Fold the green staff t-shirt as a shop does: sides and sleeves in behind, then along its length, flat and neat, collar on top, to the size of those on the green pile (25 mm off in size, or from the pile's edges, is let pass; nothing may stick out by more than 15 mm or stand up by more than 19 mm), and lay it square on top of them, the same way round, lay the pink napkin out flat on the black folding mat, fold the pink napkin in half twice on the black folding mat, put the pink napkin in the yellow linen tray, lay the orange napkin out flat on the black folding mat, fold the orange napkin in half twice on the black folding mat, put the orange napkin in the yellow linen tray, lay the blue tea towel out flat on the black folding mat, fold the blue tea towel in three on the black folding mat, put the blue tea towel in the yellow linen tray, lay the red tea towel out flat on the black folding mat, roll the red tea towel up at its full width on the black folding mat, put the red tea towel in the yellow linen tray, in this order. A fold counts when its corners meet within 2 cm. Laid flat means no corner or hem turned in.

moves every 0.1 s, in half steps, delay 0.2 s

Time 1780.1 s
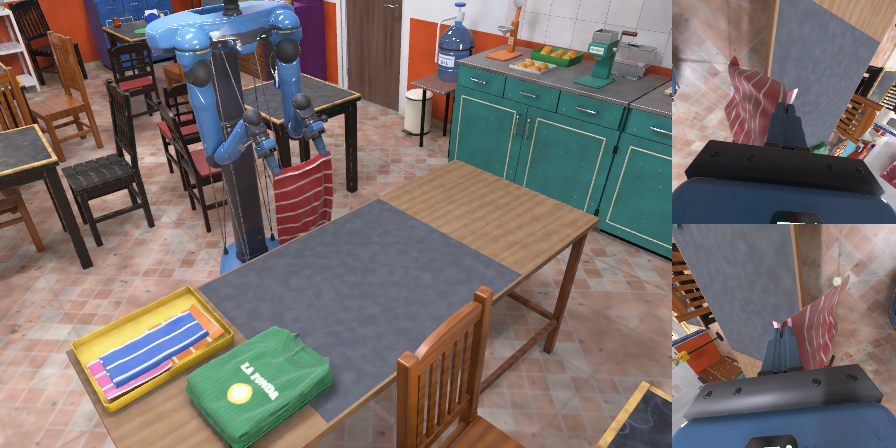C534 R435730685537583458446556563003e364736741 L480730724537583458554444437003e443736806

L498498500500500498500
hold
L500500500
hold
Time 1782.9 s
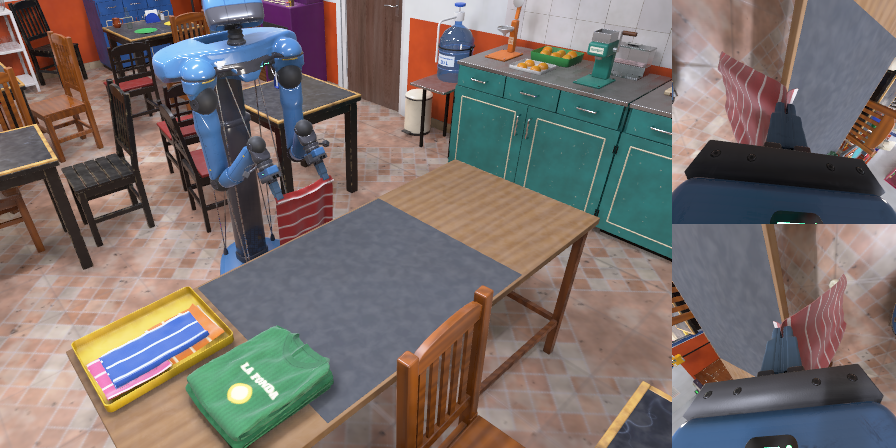C534 R435758685537583458446556563003e364764741 L480758724537583458554444437003e443764806

hold
hold
hold
hold
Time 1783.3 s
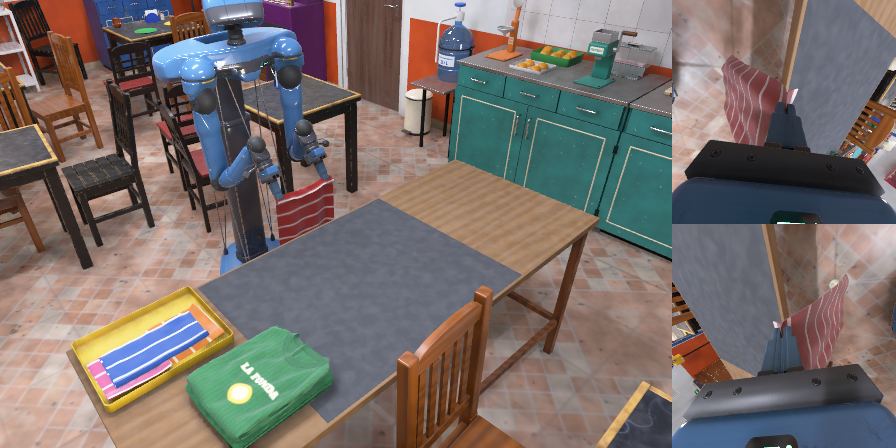C534 R435758685537583458446556563003e364764741 L480758724537583458554444437003e443764806

hold
hold
hold
hold
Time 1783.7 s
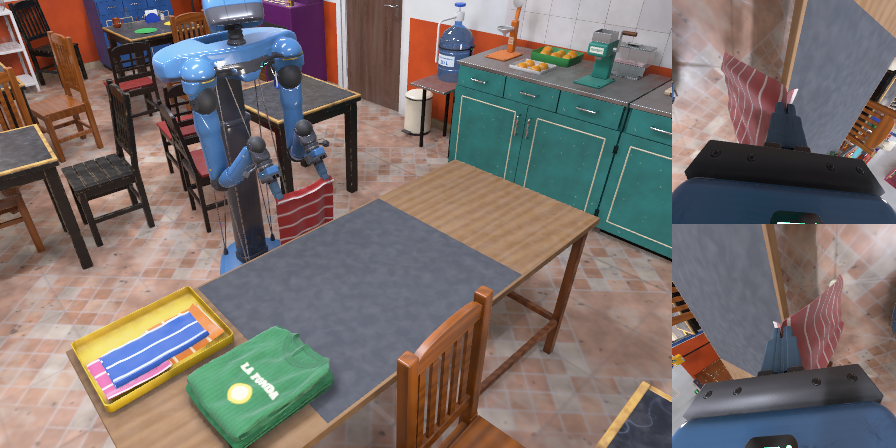C534 R435758685537583458446556563003e364764741 L480758724537583458554444437003e443764806

hold
hold
hold
hold
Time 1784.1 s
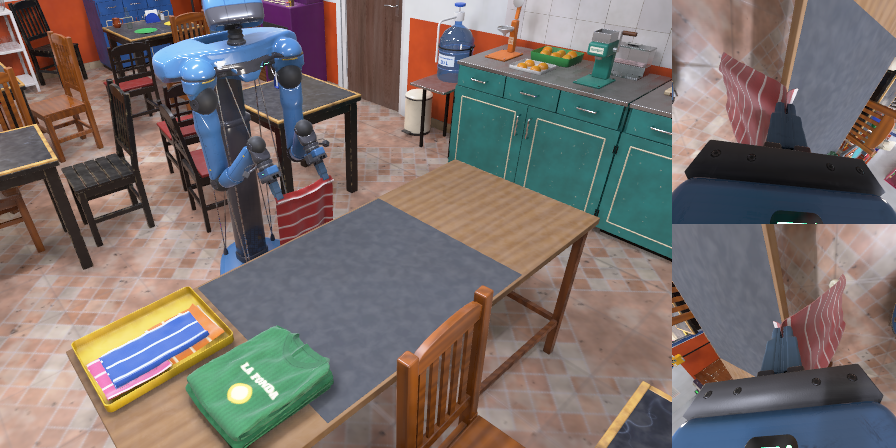C534 R435758685537583458446556563003e364764741 L480758724537583458554444437003e443764806

hold
hold
hold
hold
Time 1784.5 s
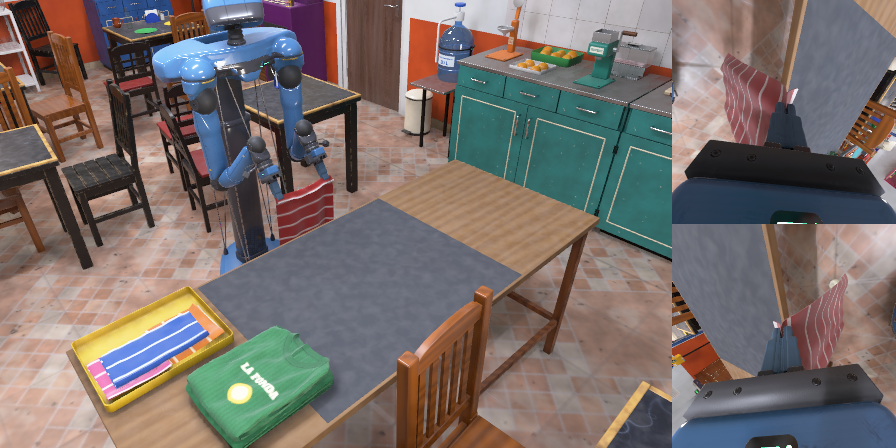C534 R435758685537583458446556563003e364764741 L480758724537583458554444437003e443764806

hold
hold
hold
hold
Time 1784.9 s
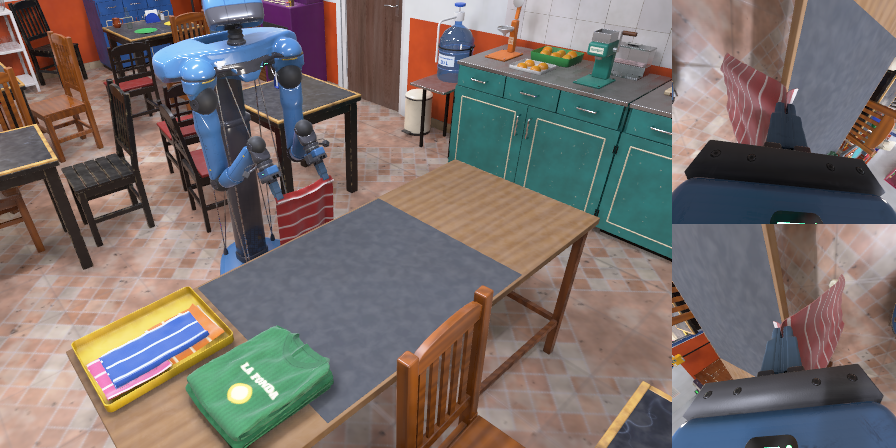C534 R435758685537583458446556563003e364764741 L480758724537583458554444437003e443764806

hold
hold
hold
hold
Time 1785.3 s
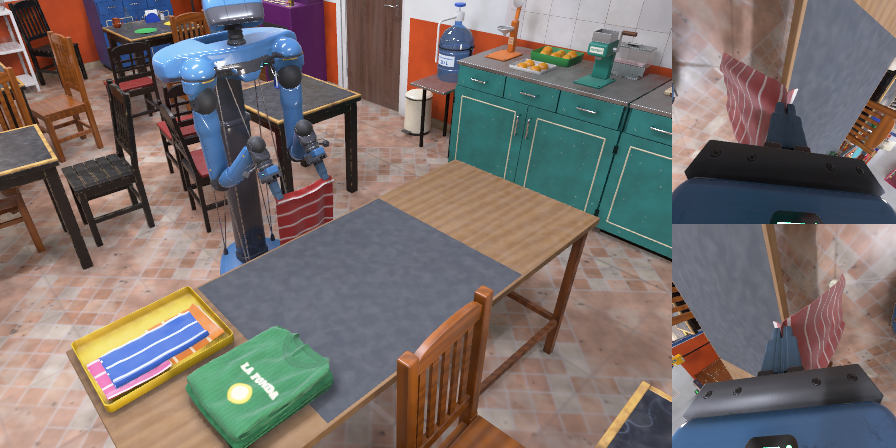C534 R435758685537583458446556563003e364764741 L480758724537583458554444437003e443764806

hold
hold
hold
hold
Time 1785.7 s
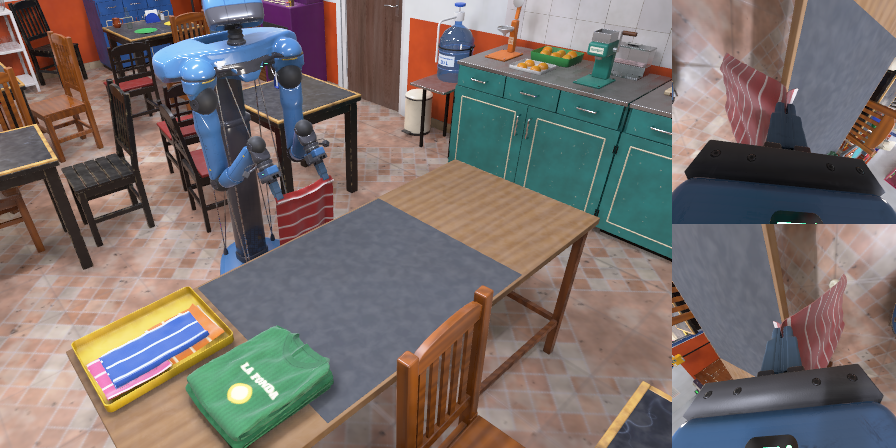C534 R435758685537583458446556563003e364764741 L480758724537583458554444437003e443764806

hold
hold
hold
hold
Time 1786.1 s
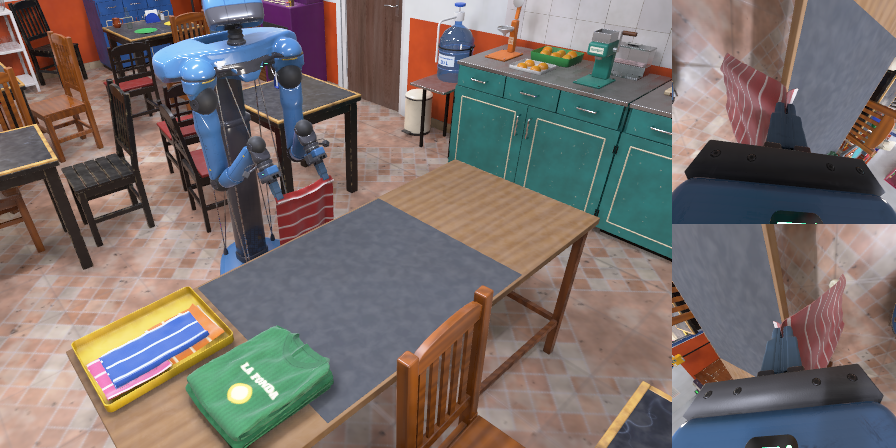C534 R435758685537583458446556563003e364764741 L480758724537583458554444437003e443764806

hold
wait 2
R502502496502500500500 L504502496502500502500
R508508492504500502500 L508506492502500504500
R516512484504500504500 L514512484504500504500
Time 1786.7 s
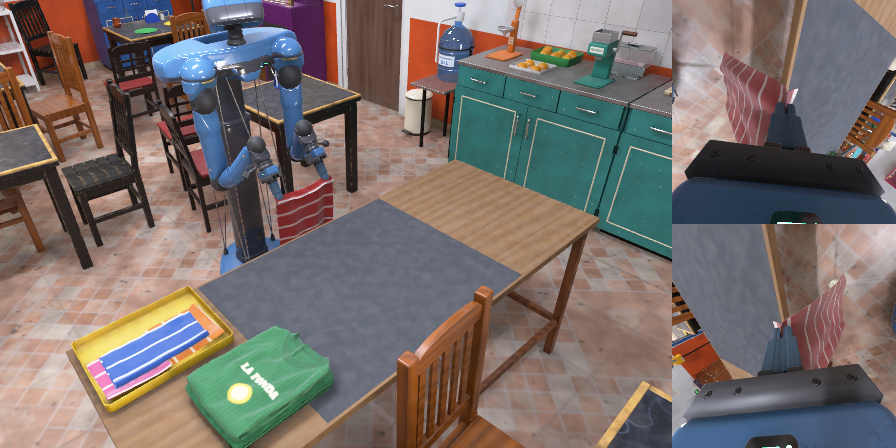C534 R435758685537583458446556563003e364764741 L480758724537583458554444437003e443764806

R522516476504500504500 L522514476504500504500
R526520470504500504500 L528518470504500504500
R529522466 L533522467504500504500
R531520462502500502500 L533522463
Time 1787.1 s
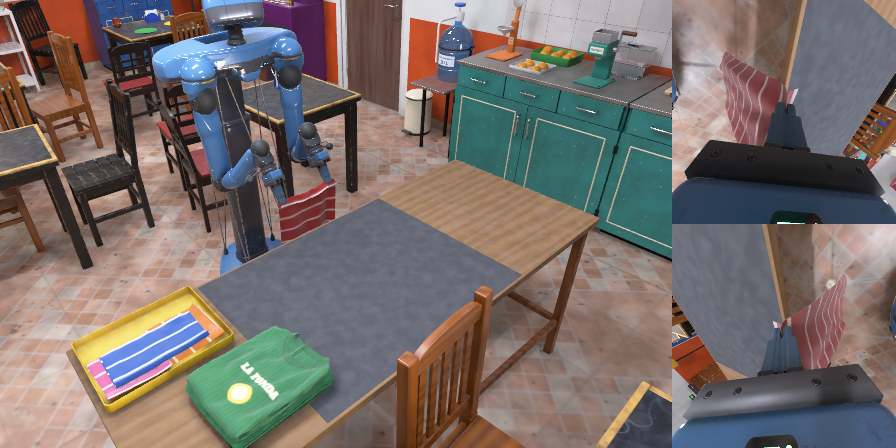C534 R439761681534585461444552565003e368764738 L484761720534585461556448436003e445763802

R533520461504500504500 L533522463504500502500
R533520461504500504500 L533522465504500504500
R533520461504500502500 L533520467504500504500
R533518463504500502500 L533520465504502504500
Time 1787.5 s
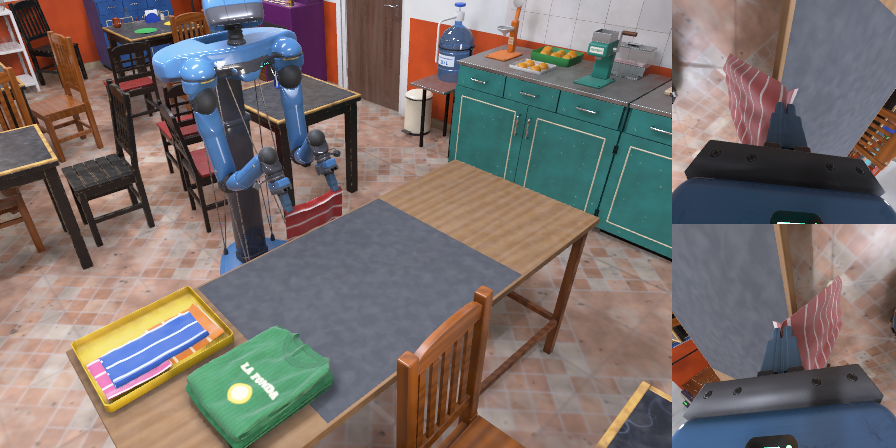C534 R446766673532587463443548566003e374763733 L491766712532588464557452434003e448762795

R533518463506500504500 L533520463506500506500
R535520461506500506500 L535520461506500506500
R537522457506500506500 L537522457506500504500
R537520457506500506500 L539522459506500504500
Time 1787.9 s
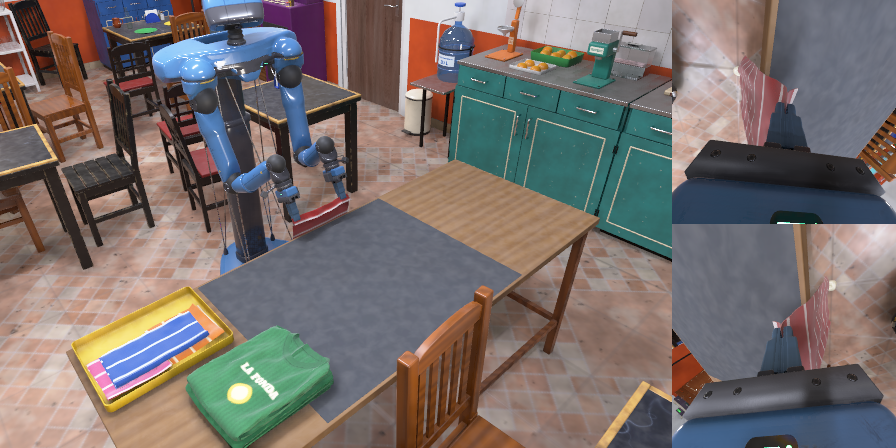C534 R453771664529590467441544568003e381760726 L499771704528590467559457432003e453759787

R537518459506500506500 L539520459506500506500
R533516463506500506500 L533516463506500506500
R529514468506500504500 L527512468506500506500
R520510478506500504500 L520508476506500506500
